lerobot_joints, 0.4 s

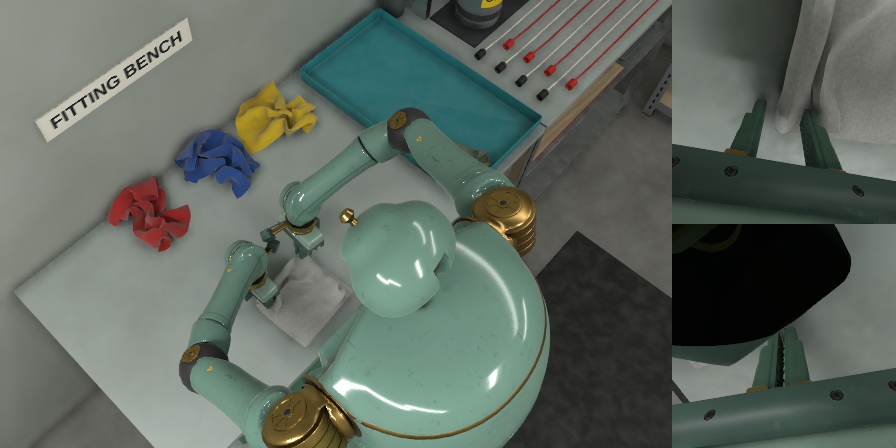R joints 80 22 -117 81 99 -60 -6, 466 -92 812, -3 7 -100, 100 -8 -4, 4. L joints 58 9 -88 66 85 -84 -6, 461 48 779, -4 -7 -100, -100 2 4, 35. Torso joints 394. Base. Camera -127 427 2330, 34 -36 -87, -73 -69 1
{"right_j1.pos": 79.6, "right_j2.pos": 22.4, "right_j3.pos": -117.3, "right_j4.pos": 81.3, "right_j5.pos": 99.3, "right_j6.pos": -59.8, "right_j7.pos": -6.3, "right_grip.pos": 3, "left_j1.pos": 58.2, "left_j2.pos": 9.0, "left_j3.pos": -88.0, "left_j4.pos": 65.9, "left_j5.pos": 84.6, "left_j6.pos": -84.4, "left_j7.pos": -6.0, "left_grip.pos": 32, "t1.pos": 394.0, "forward.pos": 0.0, "left.pos": 0.0, "turn_left.pos": 0.0}

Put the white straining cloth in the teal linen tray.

{"right_j1.pos": 79.6, "right_j2.pos": 22.5, "right_j3.pos": -117.4, "right_j4.pos": 81.3, "right_j5.pos": 99.3, "right_j6.pos": -59.7, "right_j7.pos": -6.3, "right_grip.pos": 5, "left_j1.pos": 58.1, "left_j2.pos": 9.5, "left_j3.pos": -88.3, "left_j4.pos": 67.5, "left_j5.pos": 84.1, "left_j6.pos": -84.6, "left_j7.pos": -4.6, "left_grip.pos": 27, "t1.pos": 394.0, "forward.pos": 0.1, "left.pos": 0.1, "turn_left.pos": 0.0}
